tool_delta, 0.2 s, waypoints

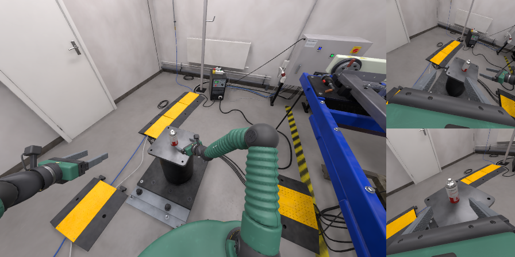R -61 697 548, -52 53 67, 79 0 61, 105. L -408 454 299, 11 57 81, 99 0 -13, 82. Base. Head -20 45. Camera 1436, 0 71 71, 100 0 0

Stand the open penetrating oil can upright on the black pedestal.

done
